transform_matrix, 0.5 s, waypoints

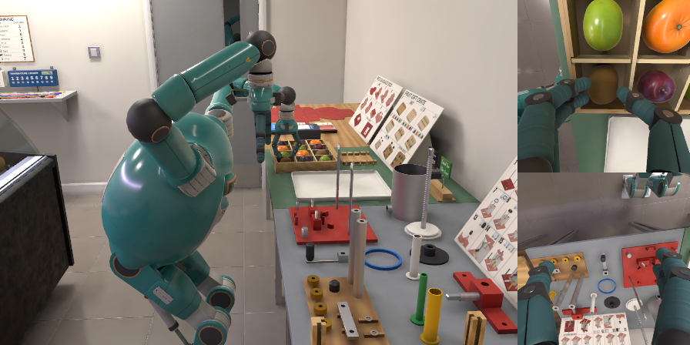R 288 -350 307, 0 0 -100, 0 100 0, 126, tips 0 -75 146, 12 74 147, -12 74 147. L 346 376 65, -1 -1 -100, 100 5 -1, 34, tips 0 26 145, 12 -24 146, -12 -27 146. Base. Camera 345 -1449 629, -6 94 -33, 100 5 -2
right matrix: -1.000 0.000 0.001 0.288 0.000 1.000 0.000 -0.350 -0.001 0.000 -1.000 0.307; gripper: 0.126; thumb: 0.000 -0.075 0.146; index: 0.012 0.074 0.147; middle: -0.012 0.074 0.147
left matrix: -0.055 0.998 -0.007 0.346 0.998 0.055 -0.005 0.376 -0.005 -0.007 -1.000 0.065; gripper: 0.034; thumb: 0.000 0.026 0.145; index: 0.012 -0.024 0.146; middle: -0.012 -0.027 0.146
base: 0.000 0.000 0.000

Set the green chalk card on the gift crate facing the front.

right matrix: -1.000 0.000 0.001 0.287 0.000 1.000 0.000 -0.351 -0.001 0.000 -1.000 0.307
left matrix: -0.055 0.998 -0.007 0.346 0.998 0.055 -0.006 0.376 -0.005 -0.008 -1.000 0.100; gripper: 0.052; thumb: 0.000 0.035 0.145; index: 0.012 -0.033 0.146; middle: -0.012 -0.034 0.146
